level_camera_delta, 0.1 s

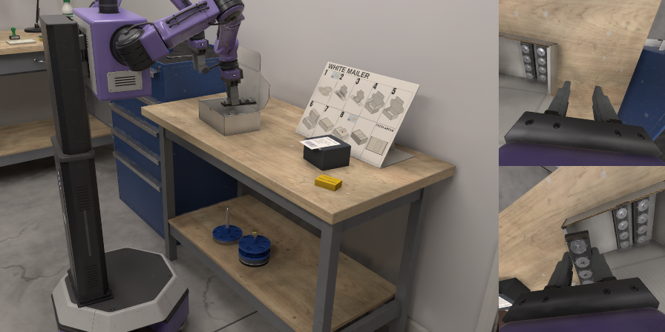R -49 538 1849, 13 99 4, -34 0 94, 37. L -200 479 2113, 7 100 4, -48 0 88, 43. Base. Camera 670, 1 40 92, 100 -2 0

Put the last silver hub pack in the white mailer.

R480505544501483500490 L500500500 B500500500
